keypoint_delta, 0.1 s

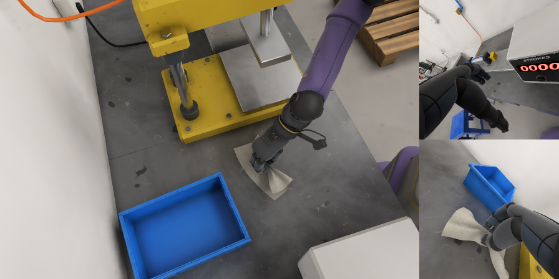R 57 818 343, -3 100 -1, -89 -4 -45, 3, tips 16 30 106, 26 48 107, 7 48 107. L 462 618 56, 0 100 0, 48 0 88, 83, tips 17 11 104, 26 -92 107, 7 -92 107. Camera 868, -10 89 45, 99 11 0

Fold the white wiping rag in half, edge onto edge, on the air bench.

R500500500496500498504500502t500502499i500498500m500499500 L500500500500500500500500500
